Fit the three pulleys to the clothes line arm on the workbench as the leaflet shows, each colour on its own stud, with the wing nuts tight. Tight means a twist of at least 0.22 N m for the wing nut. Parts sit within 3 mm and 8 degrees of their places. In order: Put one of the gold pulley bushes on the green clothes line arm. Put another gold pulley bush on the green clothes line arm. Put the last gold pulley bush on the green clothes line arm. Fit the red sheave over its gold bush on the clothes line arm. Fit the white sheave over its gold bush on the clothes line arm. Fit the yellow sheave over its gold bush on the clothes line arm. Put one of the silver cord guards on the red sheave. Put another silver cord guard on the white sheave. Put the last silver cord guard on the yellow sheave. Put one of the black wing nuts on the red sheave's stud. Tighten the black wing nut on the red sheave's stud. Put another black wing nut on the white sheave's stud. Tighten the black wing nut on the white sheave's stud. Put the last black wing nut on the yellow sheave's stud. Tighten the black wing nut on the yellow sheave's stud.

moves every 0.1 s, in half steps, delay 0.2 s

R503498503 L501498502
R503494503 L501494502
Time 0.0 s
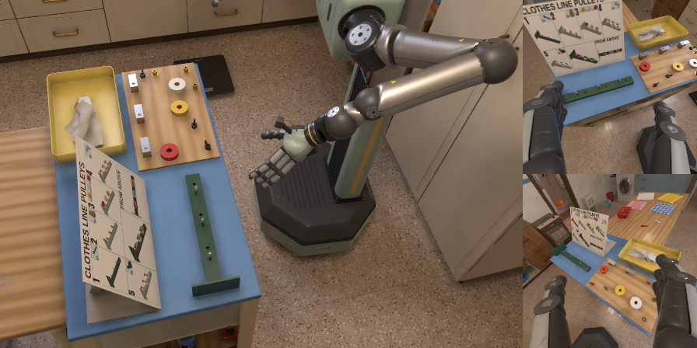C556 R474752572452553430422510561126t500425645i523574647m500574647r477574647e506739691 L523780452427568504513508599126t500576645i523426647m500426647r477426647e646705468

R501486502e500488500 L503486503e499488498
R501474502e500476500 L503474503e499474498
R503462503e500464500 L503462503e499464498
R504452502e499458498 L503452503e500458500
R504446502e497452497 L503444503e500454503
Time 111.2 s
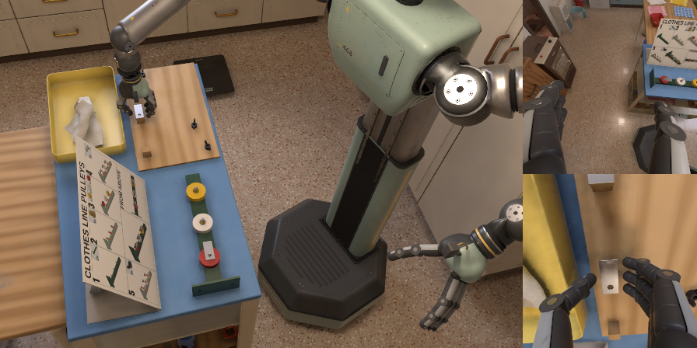C556 R428846541503600502596497526031t500474645i523523647m500523647r477523647e480732568 L590740348432568473470508595126t500576645i523426647m500426647r477426647e695665414

Ri500499500m500499500r500499500
Rt500499500i500497500m500499500r500497500
Rt500503499i500497499m500497499r500497499
Rt500507498i500496499m500496499r500496499
Rt500508498m500496499
Rr500497499
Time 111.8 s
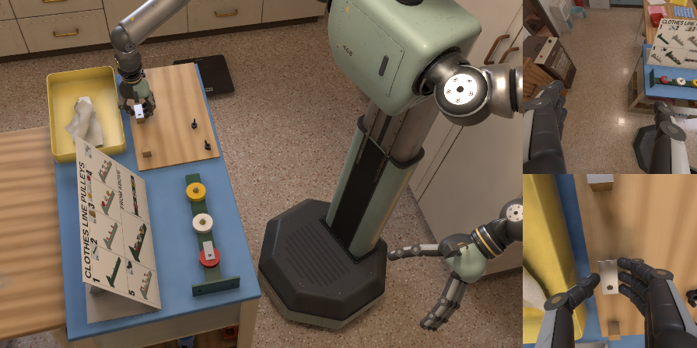C556 R428846541503600502596497526024t500478645i523519646m500519646r477519647e480732568 L590740348432568473470508595126t500576645i523426647m500426647r477426647e695665414

Rt500506499i500497499
Rr500496499
hold
hold
hold
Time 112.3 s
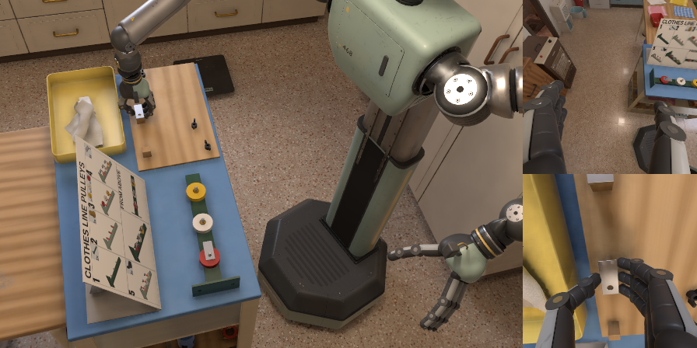C556 R428846541503600502596497526023t500479645i523519646m500519646r477519647e480732568 L590740348432568473470508595126t500576645i523426647m500426647r477426647e695665414

R501480502
R503458500
R506432495
R513420484500500503500
R530436458499500514500
R547458431498500530500
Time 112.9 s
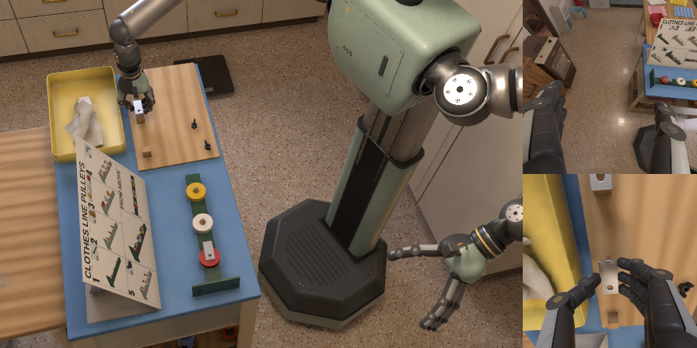C556 R429834540502600502596498526023t500478645i523519646m500519646r477518647e481725574 L590740348432568473470508595126t500576645i523426647m500426647r477426647e695665414

R557480415495500535500
R558492409489500534500
R560500408488500530500
R556500411486500524500
R556502411484500518500
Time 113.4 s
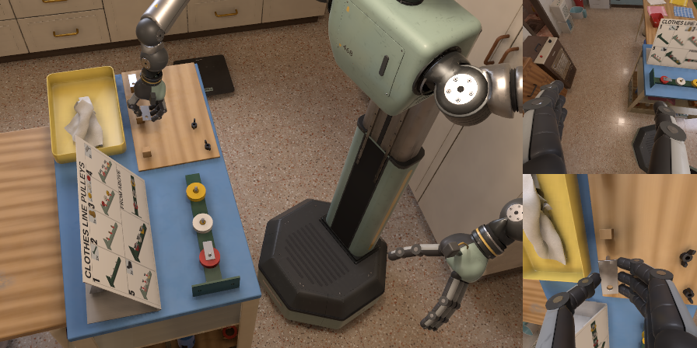C556 R442829517473596496593527526023t500478645i523519646m500519646r477518647e485725583 L591740348432568473470508595126t500576645i523426647m500426647r477426647e695665414

R558502412484498515500
R555500412485498510500
R553498413486498501500
R554498410488498494500
R555500409491498489500
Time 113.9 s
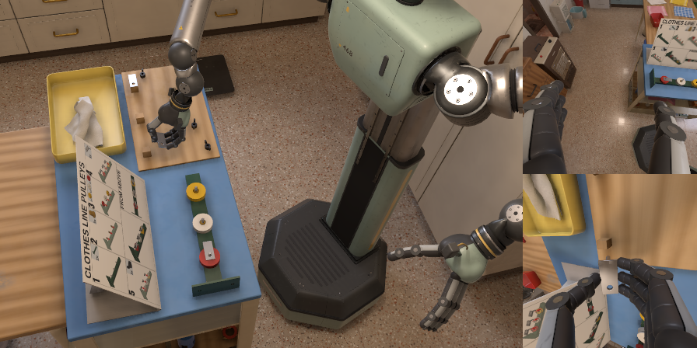C556 R454829495462591484589541522023t500478645i523519646m500519646r477518647e483731575 L591740348432568473470508595126t500576645i523426647m500426647r477426647e695665414

R552500409496498485500
R551498410501498482500
R552498412505498478500e484514395
R554498410510500474500e485502376
R551498407516500472500e493496361
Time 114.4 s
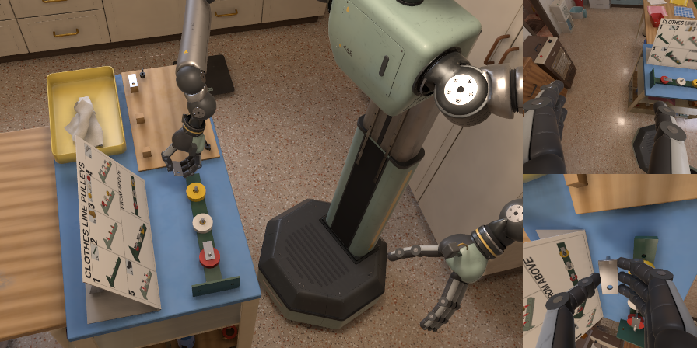C556 R470829467476595480593528522023t500478645i523519646m500519646r477518647e479738553 L590740348432568473469508595126t500576645i523426647m500426647r477426647e695665414

R549500411519500472500e507496356
R547508418524500473500e519486348
R538518436527500476500e530480352
R519524464517500486500e527490406
R507530492e517506463
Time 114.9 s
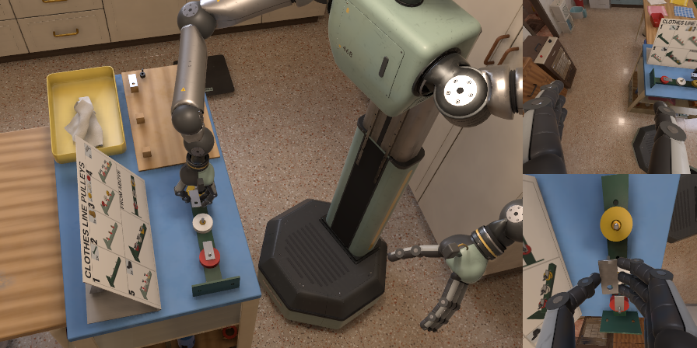C556 R481831446499600497597502524023t500478645i523519646m500519646r477518647e481735515 L591740348432568473469508595126t500576645i523426647m500426647r477426647e695665414

R499520506
R498506507
hold
hold
R507502502498500501500
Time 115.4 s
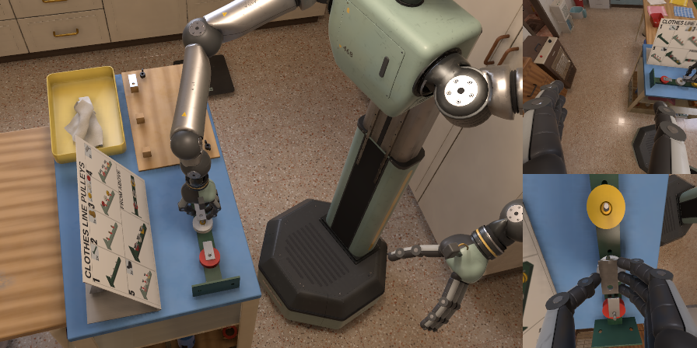C556 R483836443503600501597497524023t500478645i523519646m500519646r477518647e483736510 L591740349432568473470508595126t500576645i523426647m500426647r477426647e696665415

R509506505497500503500
R506512508497500503500
R501514507
R499516506
R500518503
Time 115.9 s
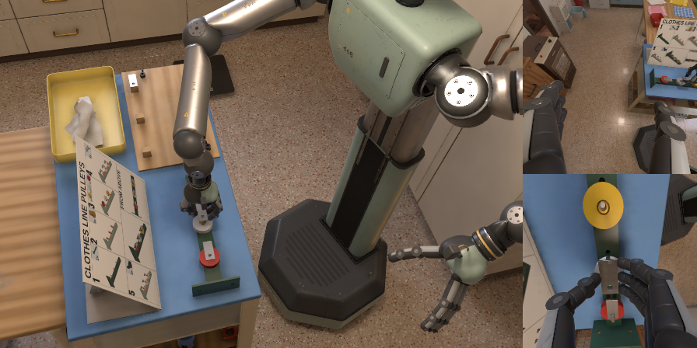C556 R484839444501600500597499524023t500478645i523519646m500519646r477518647e483738512 L591740348432568473470508595126t500576645i523426647m500426647r477426647e696665414

R501518502
R501516502t500505498i500498499r500498499
R501510502t500502500i500499500m500499500r500499500
R501504504t500499500i500501500m500501500r500501500
R501500504
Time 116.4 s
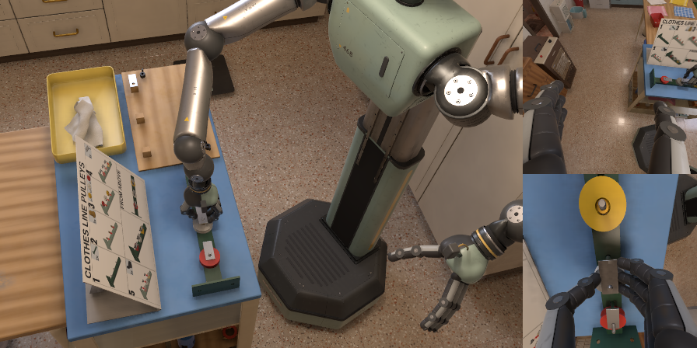C556 R484843444501600500597499524023t500478645i523519646m500519647r477519647e484740511 L591740348432568473470508595126t500576645i523426647m500426647r477426647e695665414

Rt500499500i500501500m500501500r500501500
R500500503t500499500i500501500m500501500r500502500
Rt500496500i500503500m500504500r500504500
Rt500492500i500507500m500508500r500509500
Rt500491500m500509500r500509500
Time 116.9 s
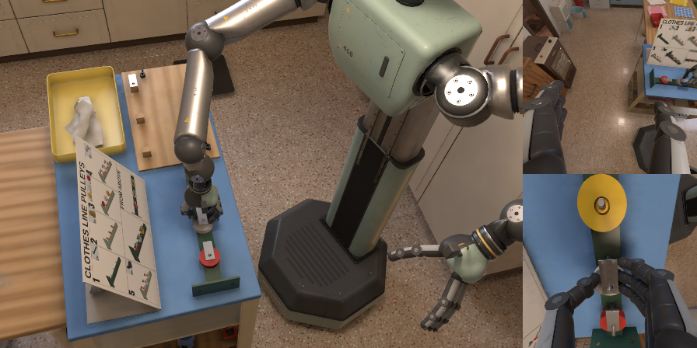C556 R484843444501600500597499524026t500477645i523521647m500520647r477520647e484740511 L591740348432568473469508595126t500576645i523426647m500426647r477426647e695665414

Rt500492500m500508500r500508500
Rt500498500m500503500r500502500
Rt500501500m500499500r500499500
hold
Rt500502500
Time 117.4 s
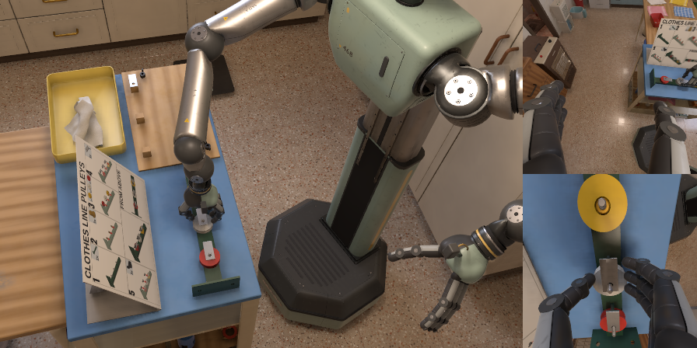C556 R484844444501600500597499524039t500471645i523527647m500527647r477527647e484740511 L591740348432568473470508595126t500576645i523426647m500426647r477426647e695665414

hold
hold
R501498504
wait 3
R501480504
R499458506
R493438516
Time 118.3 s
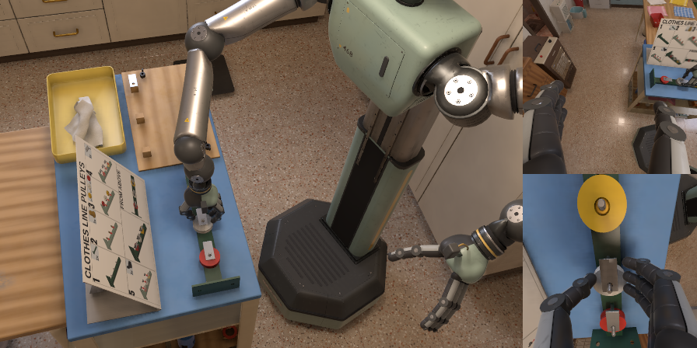C556 R484843444501600500597499524039t500471645i523527647m500527647r477527647e484739512 L591740348432568473470508595126t500576645i523426647m500426647r477426647e695665414

R485432535498500501500e469448535
R469450564492500509500e462450577
R459476590485500517500
R455494603481500521500
R454496602482500522500
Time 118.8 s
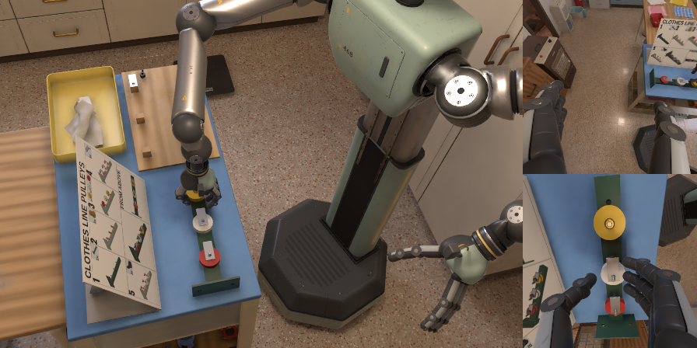C556 R479830454496600496597505524038t500471645i523527647m500527647r477527647e476730529 L591740348432568473470508595126t500576645i523426647m500426647r477426647e695665414

R454498599488500523500
R454498596490502523500
R454500596493502523500
R454500596498500523500
R453498597501502520500
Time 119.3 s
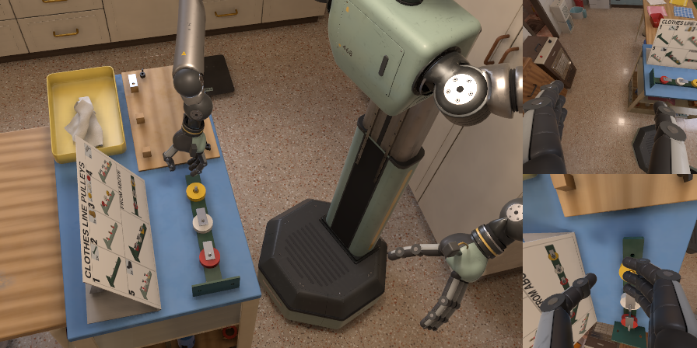C556 R466829480475595484594528521038t500471645i523527647m500527647r477527647e478728563 L591740348432568473470508595126t500576645i523426647m500426647r477426647e695665414

R453498597504502517500t500499500i500501500m500501500
R453500595507502512500
R453500595510502510500
R452498593511502504500
R453498592511502501500
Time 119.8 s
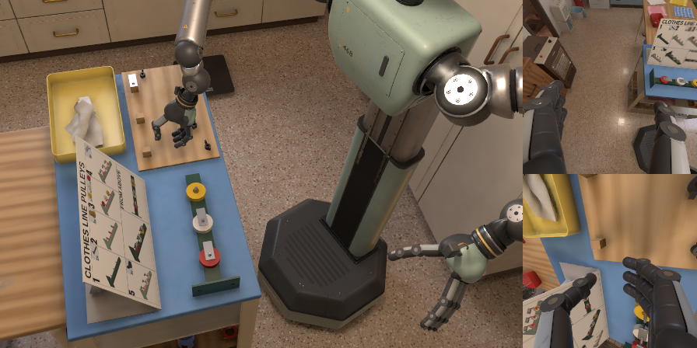C556 R452829509460591489588542522040t500471645i523528647m500528647r477527647e485723583 L591740348432568473470508595126t500576645i523426647m500426647r477426647e695665414

R453498595512502496500
R451498596512502490500r500501500
R450496594511502486500
R450496594509502482500
R449496596508502478500
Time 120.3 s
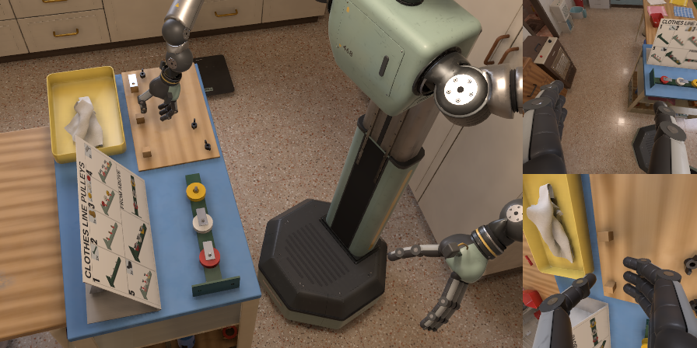C556 R440829532464593498590535525040t500470645i523528647m500528647r477528647e491719593 L591740348432568473470508595126t500576645i523426647m500426647r477426647e695665414

R449498596507500477500e492488493
R450498594504500473500
R450498591500500472500m500501500
R459506580499500470500
R469518564497500471500
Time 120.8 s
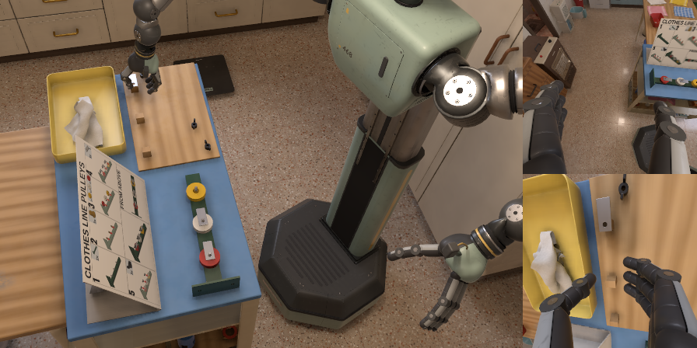C556 R427828558486599503596513525040t500470645i523528647m500528647r477528647e488717590 L590740348432568473469508595126t500576645i523426647m500426647r477426647e695666414

R479524540498502481500
R491528518
R499522506
R504508502
hold
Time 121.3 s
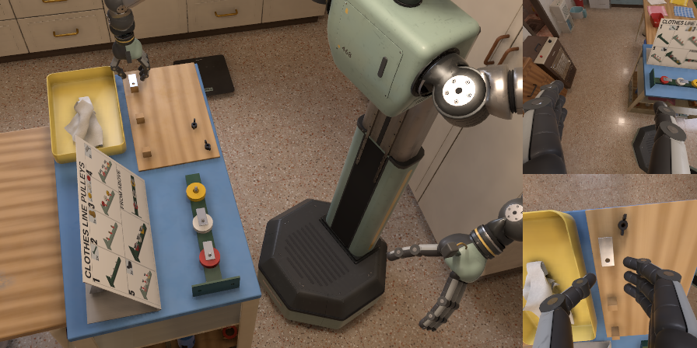C556 R421835570503600501597497525041t500470645i523528647m500529647r477528647e482724578 L590740348432568473470508595126t500576645i523426647m500426647r477426647e695666415

hold
R500498500
hold
R500502503
R497512513500498500500
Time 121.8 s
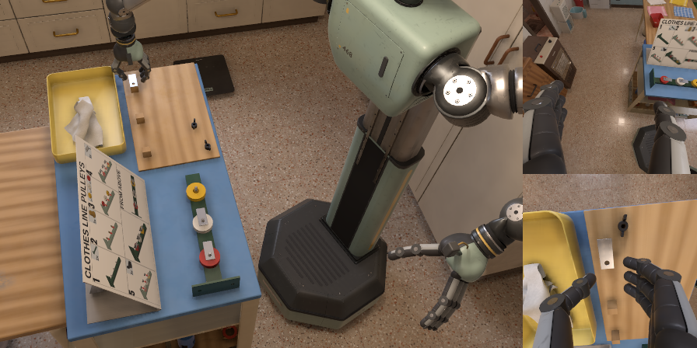C556 R421835570503600501597497525041t500470645i523528647m500529647r477528647e482724578 L590740348432568473470508595126t500576645i523426647m500426647r477426647e695666414

R495522522
R492530525500498500500
R494536521
R496534511501498502500
R501526504t500503500i500497500m500498500r500498500
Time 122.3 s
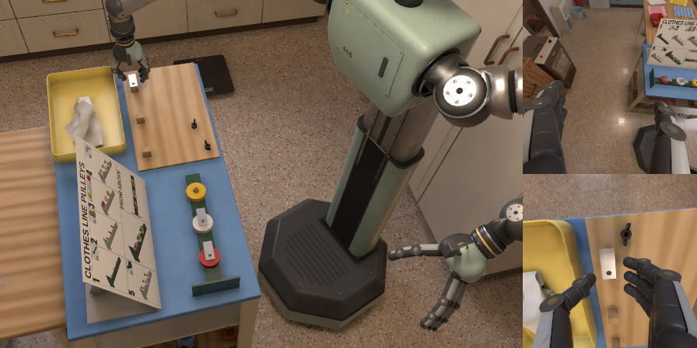C556 R419842575503600501597497526041t500470645i523528647m500529647r477528647e481730571 L590740349432568473469508595126t500576645i523426647m500426647r477426647e695666415

R501514502t500506500i500494500m500494500r500494500
Rt500510500i500491500m500491500r500491500
Rt500505500i500495500m500489500r500490500
Rt500505500i500495500m500495500r500495500
R503498500i500499500r500499500
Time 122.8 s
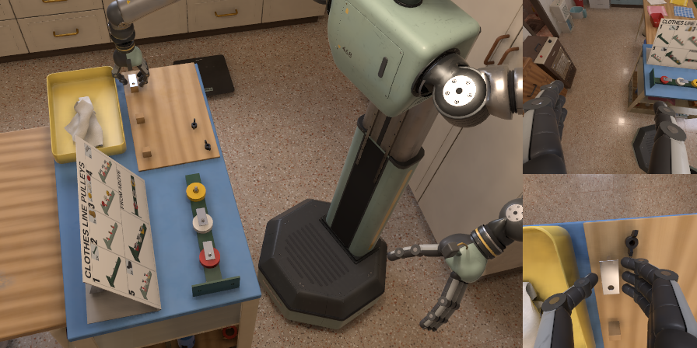C556 R419846575503600502596497527029t500476645i523522647m500523647r477522647e481733568 L590740348432568473470508595126t500576645i523426647m500426647r477426647e695666415

Rt500504498i500498499r500499499
Rt500507498i500497499m500498499r500497499
Rm500497499
Ri500496499m500496498r500496499
Rm500496499
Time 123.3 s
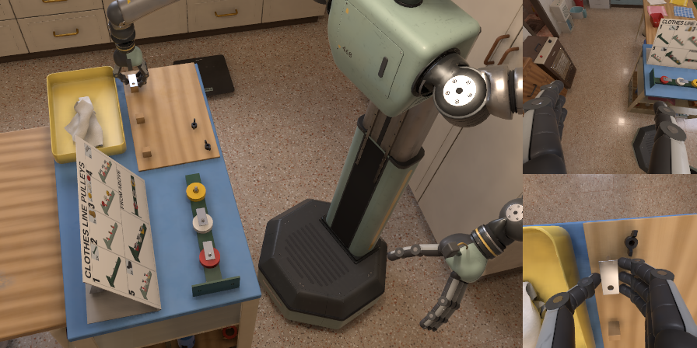C556 R419846575503600502596497527023t500479645i523520646m500520647r477520647e481733569 L590740348432568473470508595126t500576645i523426647m500426647r477426647e695666415

hold
Rm500497499
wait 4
R503496497
hold
hold
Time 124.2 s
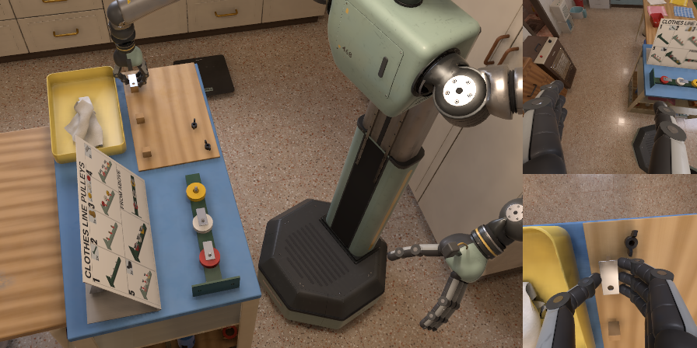C556 R419846575503600502596497527023t500479645i523519646m500519646r477519647e481733569 L590740348432568473470508595126t500576645i523426647m500426647r477426647e695666415

R503480500
R503460500
R506436495
R513424487498500501500
R523436471500500510500
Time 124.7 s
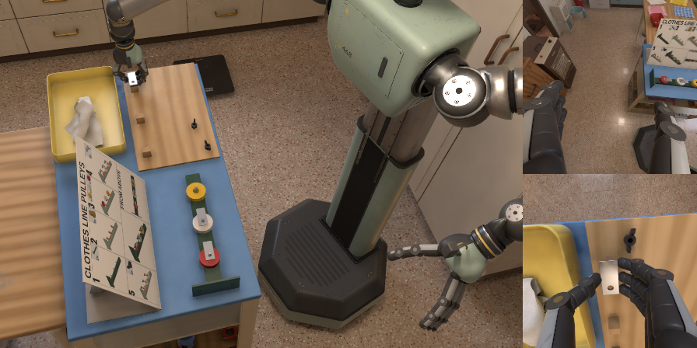C556 R419839574503600502596497527023t500479645i523519646m500519646r477519647e481727575 L590740348432568473470508595126t500576645i523426647m500426647r477426647e695666415

R533462455504500517500
R538474441503500523500
R543486426501500527500
R553494413501500530500
R558498407498500530500
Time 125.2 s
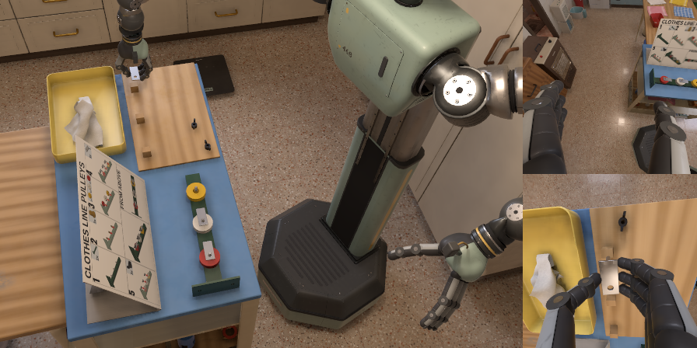C556 R425828564488599504596510527023t500479645i523519646m500519646r477519647e490718593 L591740349432568473470508595126t500576645i523426647m500426647r477426647e695666414

R556500411495500525500
R556500411492500522500
R556500411491500520500
R556500411489498514500
R555500415489498509500
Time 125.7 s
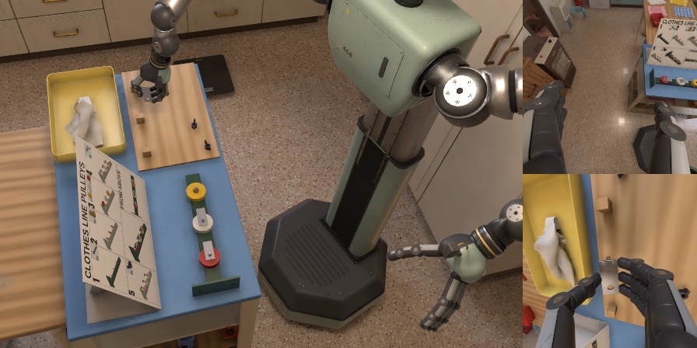C556 R440828536462593500590536525023t500479645i523519646m500519646r477519647e492719595 L590740348432568473470508595126t500576645i523426647m500426647r477426647e695666414

R553500413488498504500e480512465
R555500412489498499500
R550498413489498493500
R552500412490498488500
R552498412493498482500
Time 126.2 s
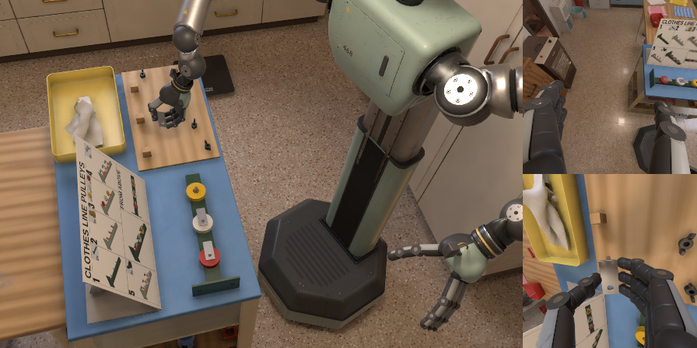C556 R453829515459591492588541523023t500479645i523519646m500519646r477519647e487723586 L590740348432568473470508595126t500576645i523426647m500426647r477426647e695665414

R550498413498498478500
R549498414500498474500e467510408
R551498410503500472500e468510397
R549498411510500471500e472510386
R549502414515500470500e479506375
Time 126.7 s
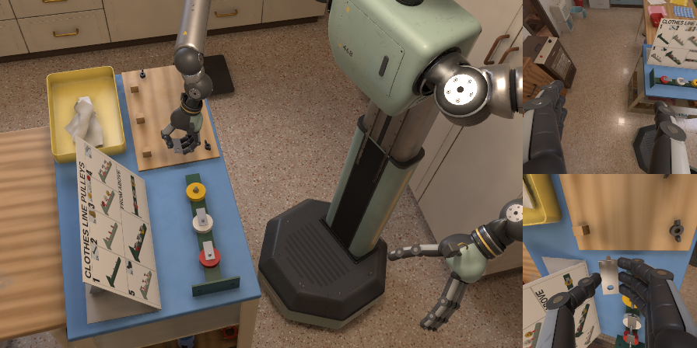C556 R466829490477597488594525523023t500479645i523519646m500519646r477519647e478728564 L590740348432568473469508595126t500576645i523426647m500426647r477426647e695665414

R541510426516500472500
R532522444518500475500
R517528471511500486500
R507528492503500495500
R501518507
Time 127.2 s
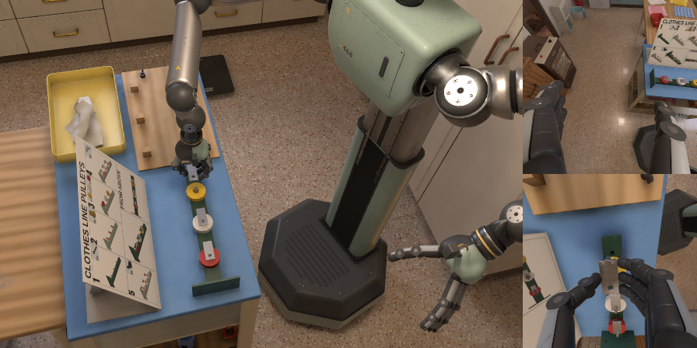C556 R477832470502600501597498524023t500479645i523519646m500519646r477519647e476731536 L591740348432568473469508595126t500576645i523426647m500426647r477426647e695665414

hold
hold
hold
hold
hold
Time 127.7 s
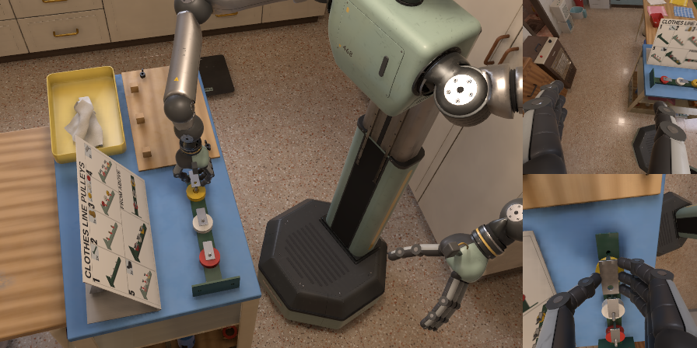C556 R477836470503600501597497524023t500479645i523519646m500519646r477519647e476733536 L591740348432568473469508595126t500576645i523426647m500426647r477426647e696665414

hold
R500500503
hold
R500498503
hold
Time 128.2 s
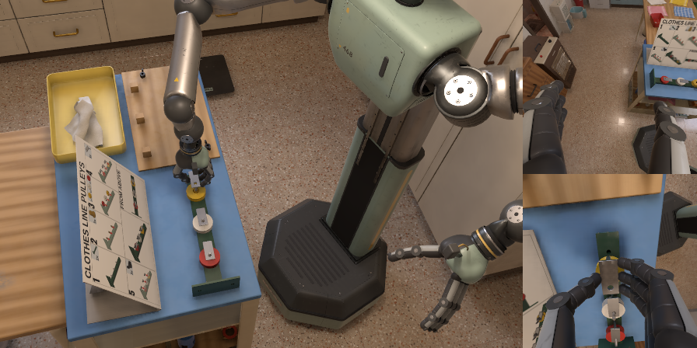C556 R477836470503600501597497524023t500479645i523519646m500519646r477519647e476733536 L591740348432568473469508595126t500576645i523426647m500426647r477426647e695665414

hold
R503502503
R504506505498502501500
R505510506498502504500
R502512506
R501516504
